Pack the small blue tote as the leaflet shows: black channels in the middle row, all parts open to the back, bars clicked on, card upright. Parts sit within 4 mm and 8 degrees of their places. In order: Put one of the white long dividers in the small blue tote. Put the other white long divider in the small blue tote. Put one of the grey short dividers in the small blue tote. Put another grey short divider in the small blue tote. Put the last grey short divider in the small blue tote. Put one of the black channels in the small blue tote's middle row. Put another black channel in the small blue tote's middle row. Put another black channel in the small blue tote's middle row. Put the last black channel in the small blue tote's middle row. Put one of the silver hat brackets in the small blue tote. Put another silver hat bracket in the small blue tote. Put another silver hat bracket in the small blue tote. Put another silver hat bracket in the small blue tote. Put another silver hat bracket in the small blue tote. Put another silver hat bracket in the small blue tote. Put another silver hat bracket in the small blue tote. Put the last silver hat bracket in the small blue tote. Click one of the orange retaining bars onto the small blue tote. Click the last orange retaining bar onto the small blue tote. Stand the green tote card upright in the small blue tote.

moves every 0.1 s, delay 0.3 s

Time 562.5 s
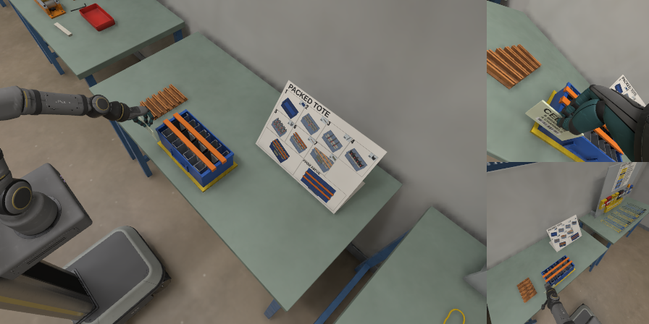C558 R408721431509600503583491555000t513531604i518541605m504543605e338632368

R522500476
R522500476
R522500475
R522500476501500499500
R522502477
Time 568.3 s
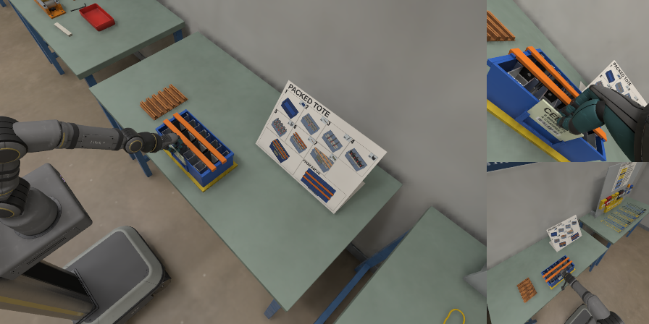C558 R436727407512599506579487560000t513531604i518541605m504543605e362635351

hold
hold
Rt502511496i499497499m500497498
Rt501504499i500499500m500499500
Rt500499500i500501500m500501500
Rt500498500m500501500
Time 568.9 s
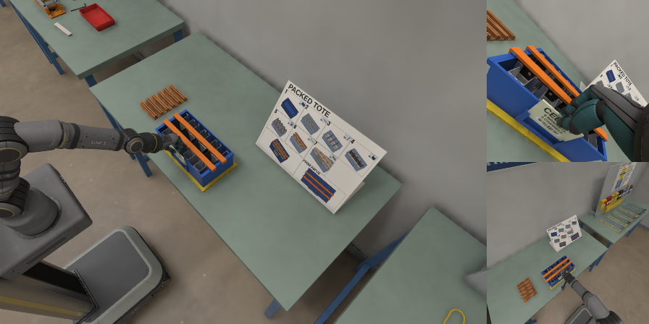C558 R437728407512599506579487560000t513531604i518541605m504543605e362636351

Rt500498500i500502501m500502500
Rt500498500i500504501m500503500
Rt501495500i500509501m500507500
Rt500495500i500512501m500507500
Rt500497500
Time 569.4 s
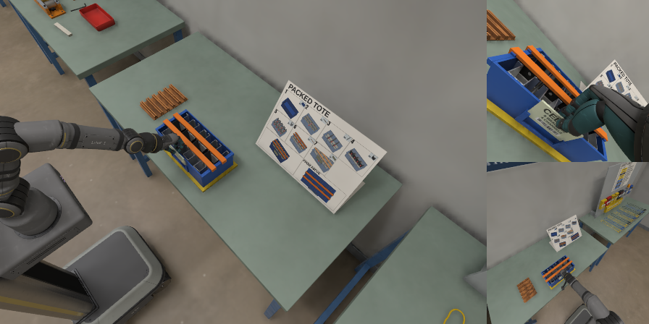C558 R437728407512599506579487560003t513528605i518542605m504545605e362636351

Rt499500500i500508500
Rt500502500i500502499
hold
hold
hold
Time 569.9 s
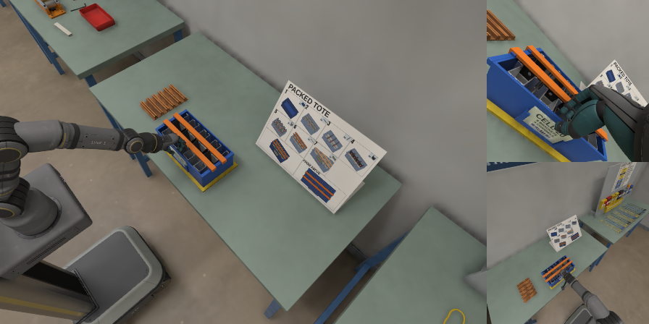C558 R437728407512599506579487560016t513524605i518554607m504553605e362636351

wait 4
R500497500t500495500i500505500m500505500
R499493500t500489500i500511500m500511500
R498488499t500485500i500515500m500514500
R497483499t500482500i500517500m500517500
R497477497499500501500t500481500i500518500m500517500
R495472496t500484500i500516500m500516500
R493466494498500502500i500510499
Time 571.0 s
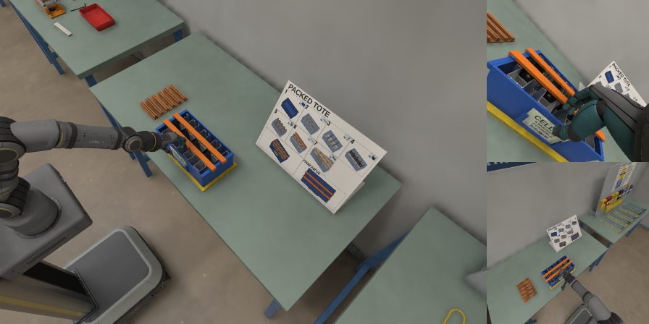C558 R436725407512599506579487559037t513515605i518565606m504564606e361635350

R490463494498499503500
R489461493497499504500
R488461493497499505500
R488462493496499505500
R488464493496499505500
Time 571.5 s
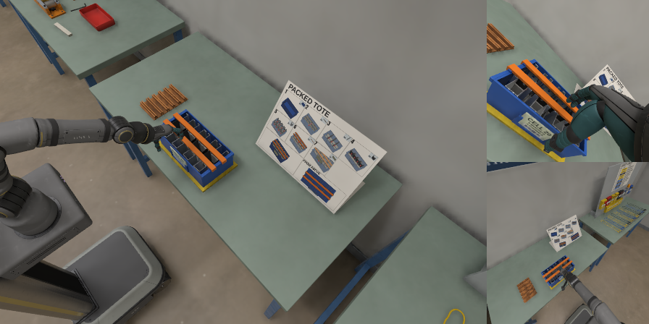C558 R433713405510599504579490560074t513496605i518583606m504582606e355631345

R490467493496499505500
R491470493497500504500
R493475493498500504500
R494480494498500503500
R496486497
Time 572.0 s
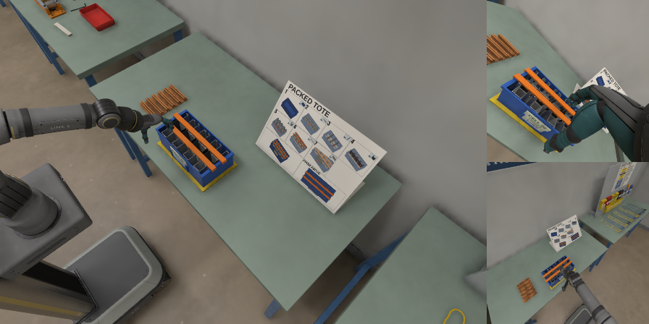C558 R427696401502600498579499561074t513496605i518583605m504583606e344628344

R497492498
hold
hold
hold
hold
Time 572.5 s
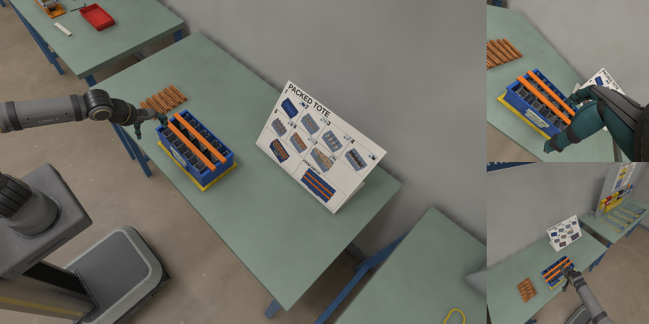C558 R425689399499600496579503561074t513496605i518583605m504583606e339627347

hold
hold
hold
hold
hold
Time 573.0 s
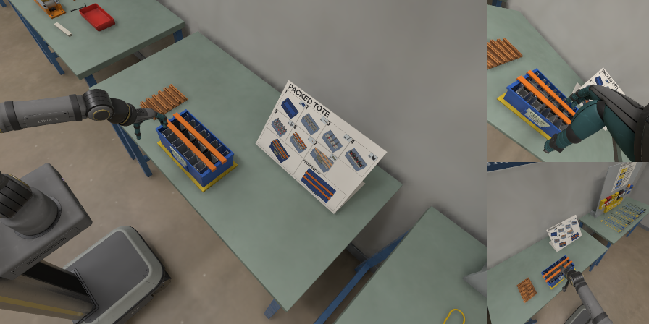C558 R425689399499600496579503561074t513496605i518583605m504583606e338627347

hold
hold
hold
hold
hold
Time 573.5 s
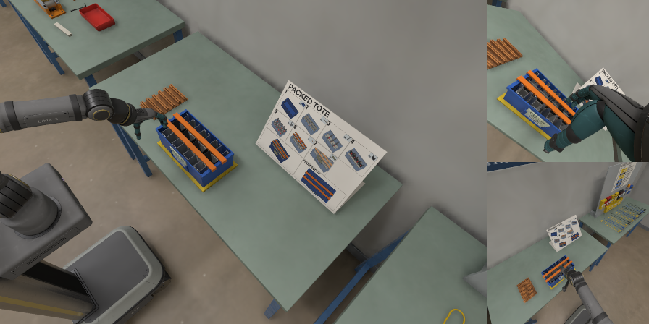C558 R425689399499600496579503561074t513496605i518583605m504583606e338627347

done
